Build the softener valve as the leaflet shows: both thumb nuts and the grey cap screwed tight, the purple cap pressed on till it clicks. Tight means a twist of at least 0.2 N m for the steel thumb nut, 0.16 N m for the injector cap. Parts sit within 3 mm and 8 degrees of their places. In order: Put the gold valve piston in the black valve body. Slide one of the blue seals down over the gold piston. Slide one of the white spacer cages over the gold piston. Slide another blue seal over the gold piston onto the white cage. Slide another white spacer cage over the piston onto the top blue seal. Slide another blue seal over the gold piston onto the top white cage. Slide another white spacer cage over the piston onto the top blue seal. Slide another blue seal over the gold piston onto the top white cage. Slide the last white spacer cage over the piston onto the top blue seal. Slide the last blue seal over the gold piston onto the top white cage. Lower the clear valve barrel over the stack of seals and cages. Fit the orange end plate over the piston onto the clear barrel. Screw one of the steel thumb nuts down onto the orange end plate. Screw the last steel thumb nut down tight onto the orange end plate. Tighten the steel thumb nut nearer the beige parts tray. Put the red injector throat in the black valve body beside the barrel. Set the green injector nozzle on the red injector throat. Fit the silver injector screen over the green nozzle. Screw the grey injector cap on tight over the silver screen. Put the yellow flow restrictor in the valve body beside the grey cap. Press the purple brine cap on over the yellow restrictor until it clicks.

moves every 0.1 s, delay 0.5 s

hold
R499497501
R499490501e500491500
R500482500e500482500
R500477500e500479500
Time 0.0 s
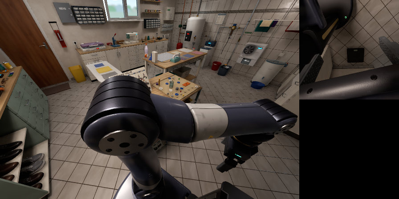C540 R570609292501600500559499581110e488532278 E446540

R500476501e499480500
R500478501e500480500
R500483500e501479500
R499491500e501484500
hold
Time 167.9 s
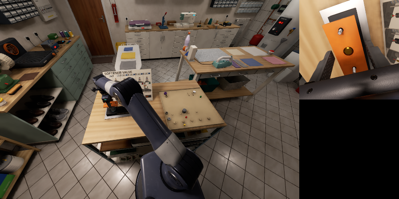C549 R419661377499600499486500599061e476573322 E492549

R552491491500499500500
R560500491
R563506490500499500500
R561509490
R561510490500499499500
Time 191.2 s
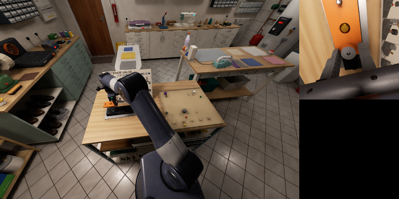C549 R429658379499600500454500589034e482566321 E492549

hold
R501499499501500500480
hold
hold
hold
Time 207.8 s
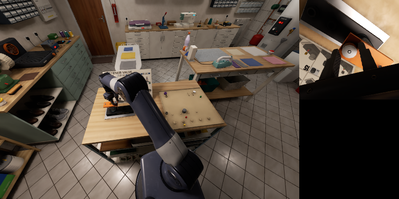C549 R429656379499600500448499414036e482565321 E492549

R561501519501469503500
R561506518500465503500
R561508518499461504500
R562508519499458504500
R561508518499456504500
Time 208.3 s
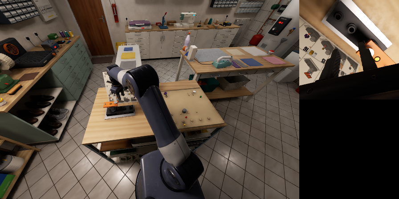C549 R449646385496600501472500404036e495556320 E492549

R562508517498453504500
R562507517497452504500
R561508517496451503500
R561508516495450502500
R561507516495451502500
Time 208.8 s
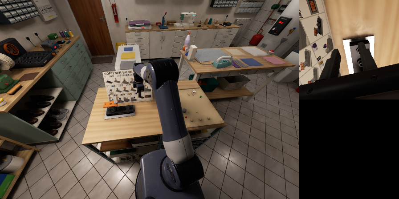C549 R482651396491599495545500411036e512555327 E492549

R560507516495451501500
R561508517495450500500
R561507518496451499500
R561507518496451498500
R563508519496450496500
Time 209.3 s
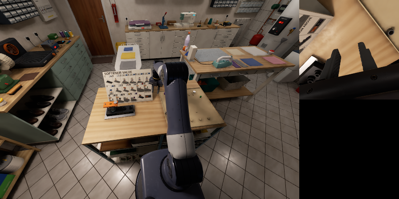C549 R516655406496598480599500483036e525565339 E492549

R563508521497451496500
R564507523498452496500
R564507524499453495500
R563508523500455495500
R563508524501457496500
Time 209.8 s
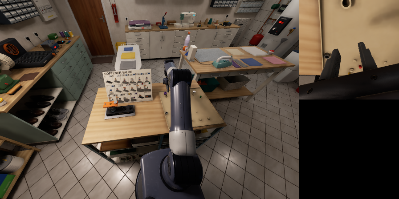C549 R550660416520596479572501570036e535578347 E492549

R561508524502461496500
R559510524502464496500
R553513522502469497500
R547516519503474497500
R536519515503481498500
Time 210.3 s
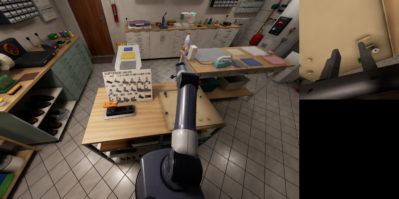C549 R586665429536593502493501600036e548584348 E492549

R523519510502488499500
R511517506
R503512502
hold
hold
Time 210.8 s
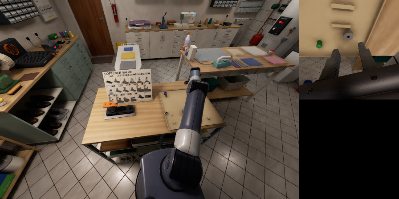C549 R613673439534591524443500582036e563599349 E492549

hold
hold
hold
hold
R498499499
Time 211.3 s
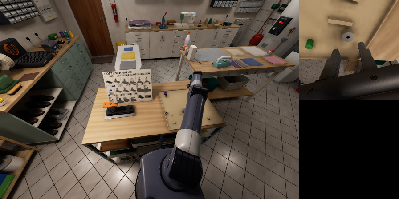C549 R617679441534591526439500580036e565606349 E492549

hold
R498499499
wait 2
R500506500
R501513501
R501517500
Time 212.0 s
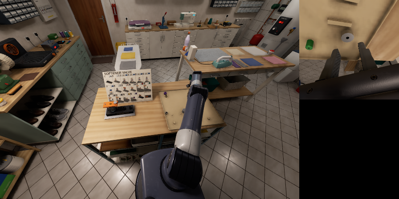C549 R616679441534590526439500580036e565605349 E492549

R500516499
R500513499
R499509499
R499504499
hold
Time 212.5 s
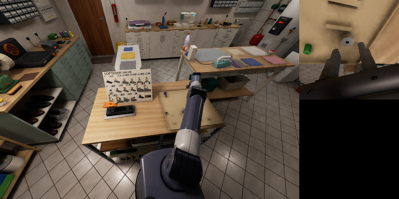C549 R616684441534591526439500580036e565610350 E492549

hold
R500499499500499500478
hold
hold
hold
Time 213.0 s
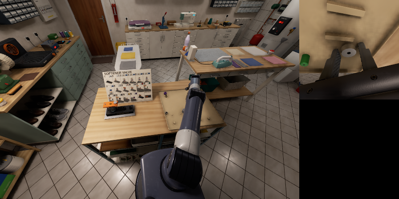C549 R616689441534590526439500580036e565613350 E492549

hold
hold
R500497499
R500489499
R498478499
R492468496
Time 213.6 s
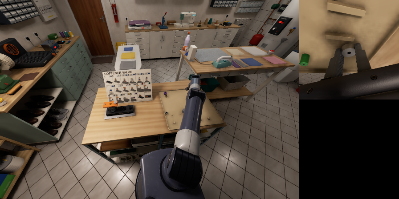C549 R616689441533591526439500579023e565613350 E492549

R483463493500499500500
R467465489500497500500
R453472484500494500500
R444479482500492500500
R441484480499491500500
R440488480499490500500
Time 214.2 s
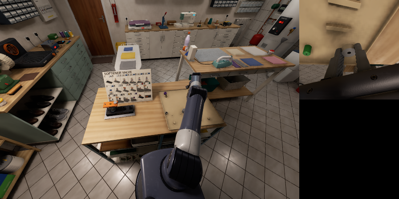C549 R614678440533590527439500579023e563599349 E492549

R440490480500489500500
R439491480500488501500
R439491480499487501500
R440491481499486500500
R440491481500486500500
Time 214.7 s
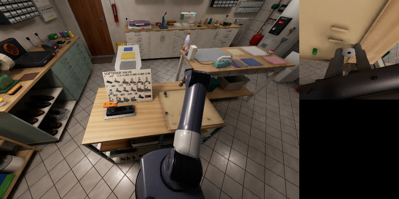C549 R586666432530590531429500570023e549571341 E492549

R439491480500486501500
R441491481500485501500
R441491481500485501500
R440491481499485500500
R440491481499485500500
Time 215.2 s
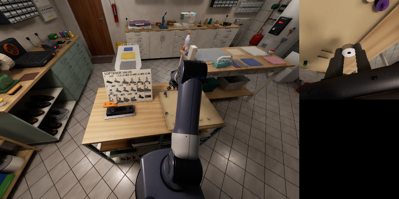C549 R553661422522590537414500551023e534556331 E492549

R440491481500485501500
R440491481500485501500
R441492481500485500500
R441491481500485501500
R440491480500484501500
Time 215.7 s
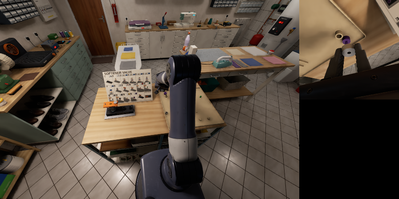C549 R519656412511590542403500524023e521549322 E492549

R441491480500485501500
R440491480500486500500
R441491481500487500500
R440491480499487501500
R441490481500487501500
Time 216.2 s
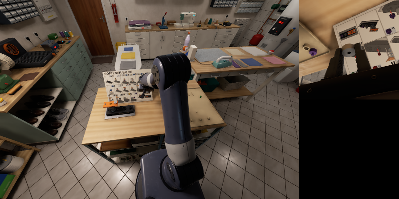C549 R486652401498590543400500496023e511545315 E492549

R441491480500488501500
R442492480500489501500
R442492481500490500500
R444496481500491500500
R449501483500492501500
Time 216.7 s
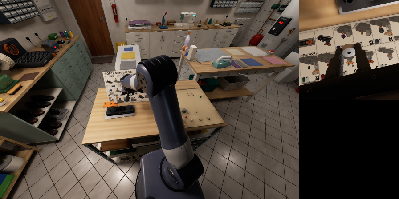C549 R452647390487590541405500470023e499546309 E492549

R460507486500494501500
R471513489500496501500
R485514494
R496513498
hold
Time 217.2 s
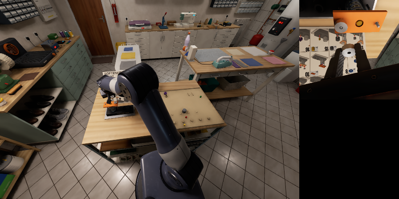C549 R420644380480590538412500452023e486552307 E492549

R501502499
hold
hold
hold
hold
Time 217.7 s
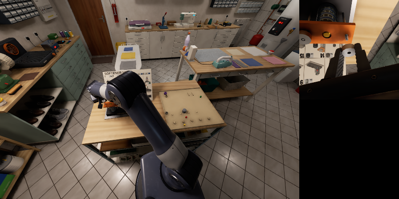C549 R409651376477590536415499448023e480557308 E492549

R503498500
hold
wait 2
R501500499
R501502499
R501503499
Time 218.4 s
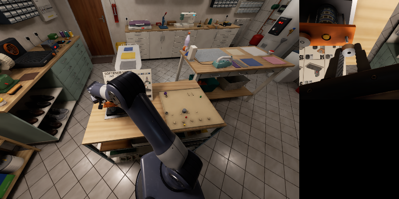C549 R409651377477590536415499448023e480557308 E492549

R501502500
R501502500
R501502499
R502502499
R502501499
R501501499
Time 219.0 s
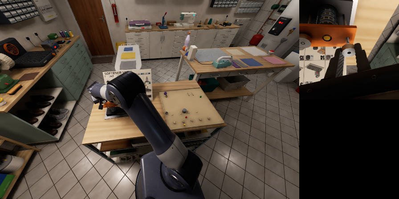C549 R409653376477590536415499448023e480558309 E492549

R501501499
R501501500
R501503500
R501504500
R501503500
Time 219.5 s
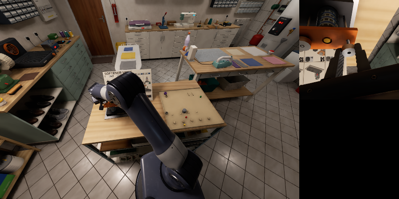C549 R409654376477590536415499448023e479558309 E492549

R502503500
R501503500
R501502500
R501499500
hold
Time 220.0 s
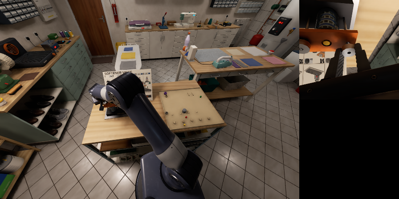C549 R409656376477590536415499448023e479559310 E492549

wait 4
R502499501500500500515
R502499501500500500510
hold
hold
R501499499499500499500
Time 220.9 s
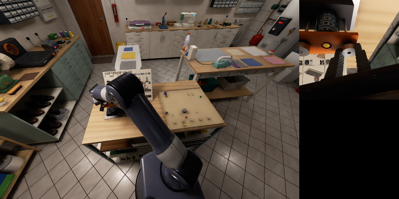C549 R409657376477590536415499448023e479559310 E492549

R501500499493500495500
R501500499486500491500
R501499499482500489500
R502499499481500489500
R502499498483500490500
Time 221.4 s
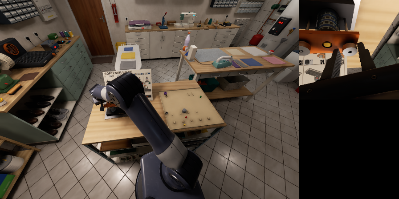C549 R409657377477590536415499448033e479560310 E492549

R502498498488500492500
R502498498493500496500
hold
R501499499
hold
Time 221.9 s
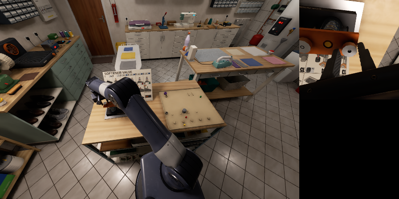C549 R409657376494599509415500448033e473574319 E492549

R501499499500500500481
hold
hold
R502499500
R502499500501506500500
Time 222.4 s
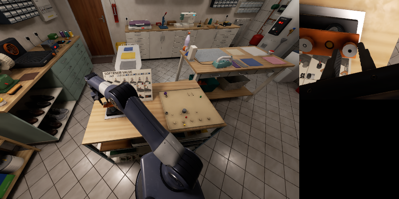C549 R409657376499600500415499448033e471578321 E492549

R502499500501527500500
R502499500500547500500
R502499500500556500500
R501499500500557499500
R501499500500557499500
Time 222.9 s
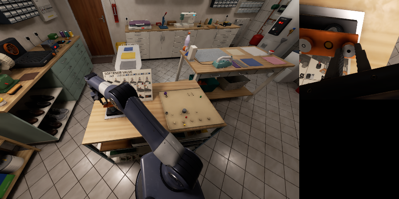C549 R409657376499600500414499449023e471578321 E492549

R501499500501558500500
R500499500501558500500
R500499500501558500500
R500499501501557500500
R500499501501557500500
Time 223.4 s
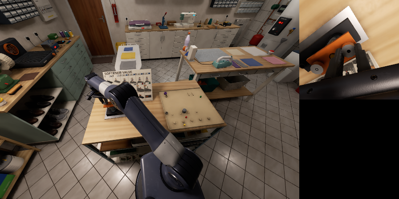C549 R409657376499600500407500537023e471578321 E492549

R499499501501558500500
R499499502501557500500
R499499502501556500500
R499500503501558501500
R500500503501558501500
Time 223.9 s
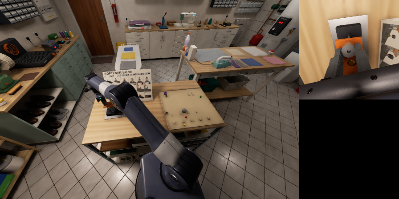C549 R410657376500600500491500600023e471578321 E492549

R500500503502558500500
R500500503502558500500
R501500503502558500500
R501500504501558500500
R501500504501557500500
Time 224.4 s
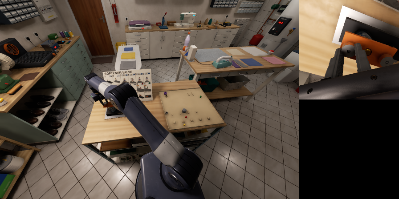C549 R409657375500600499584501554023e471579321 E492549

R502500503501557499500
R502500503501558499500
R502500503501558499500
R503500503501558499500
R503500502501557499500
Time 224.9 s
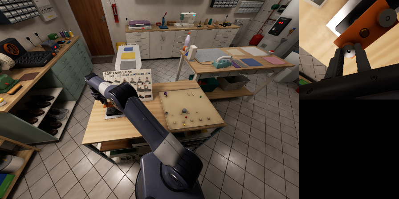C549 R409657375499600499586500449023e471578321 E492549

R503500502501553499500
R503500502501531499500
hold
hold
R501499500500500500500
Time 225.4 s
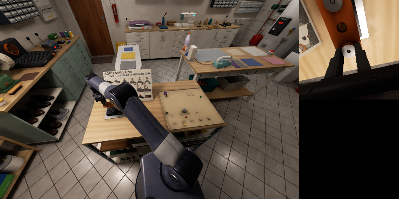C549 R409657376498600499494499400023e471578321 E492549

hold
hold
hold
hold
R501499499500500500500
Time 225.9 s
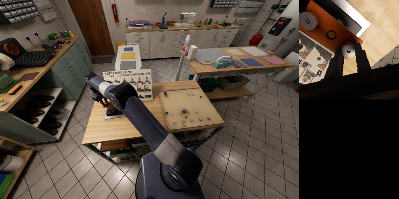C549 R409657376498600500457499410023e471578321 E492549

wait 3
R501499499500500500515
R501499499500500500510
hold
hold
R502499500500492500500
R502499500501470499500
R502499500501451499500
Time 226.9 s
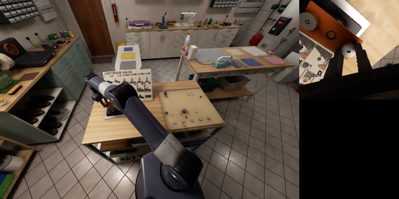C549 R409657376498600500456499410033e471578321 E492549

R502499499500445500500
R502499500500444500500
R501499500500444500500
R501499499499443500500
R501499499499444500500
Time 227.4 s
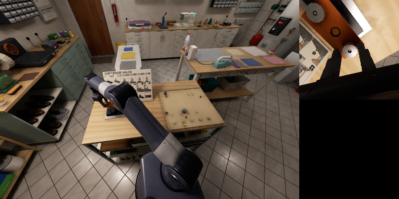C549 R409657376500600500496500400033e471578321 E492549

R501499499500443501500
R501499499500443501500
R501499499500443500500
R501499499500444500500
R501499499500443500500
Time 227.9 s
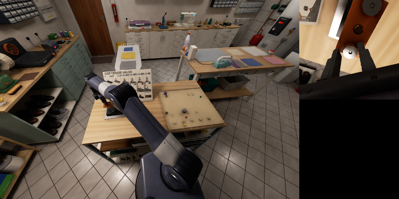C549 R409657376500600500587500450033e471579321 E492549

R502499499500444500500
R502499499500443500500
R501499499500443500500
R501499499500443500500
R501499499500442500500
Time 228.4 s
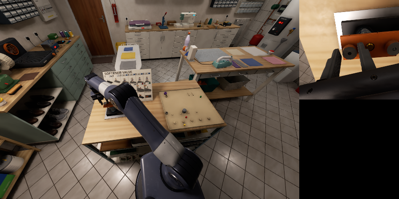C549 R409657376499600500585501553033e471578321 E492549

R501499499500442500500
R501499499500444500500
R501499499500443500500
R501498499500443500500
R501499499500443500500
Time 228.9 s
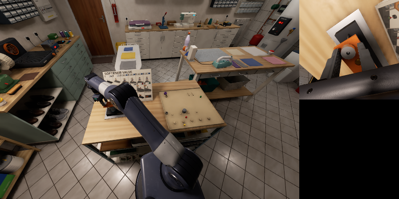C549 R409657376500600500491500600033e471578321 E492549

R501499499500443501500
R501499499500450501500
R501498499500472500500
R501499499
hold
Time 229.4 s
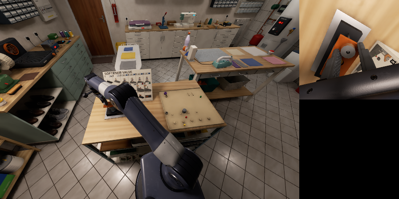C549 R409657376500600500408500539033e471579321 E492549

hold
R502499499500500500481
hold
hold
hold
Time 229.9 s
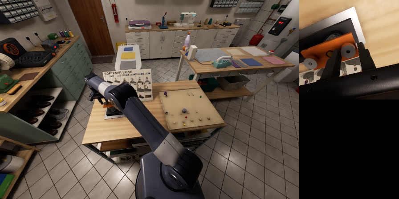C549 R409657376500600500400500493033e471579321 E492549

R500499499500507500500
R500499499500529500500
R500499499500549500500
R500499499501557500500
R500499499501558500500
R500499500500556500500
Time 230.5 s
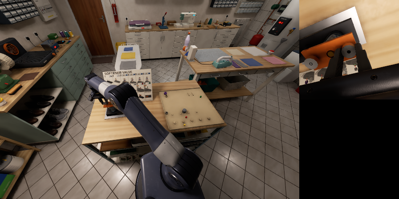C549 R409657376500600500400500495025e471579321 E492549

R500499500500558501500
R499499500501558501500
R499499500501558500500
R499499500501557501500
R499499501501557501500
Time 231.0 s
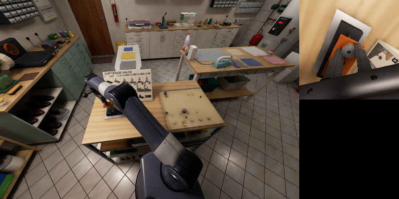C549 R409657376500600500436500577025e471579321 E492549

R499499501501557501500
R499499501501558500500
R499499501501558500500
R499499502502558500500
R500499502502557500500
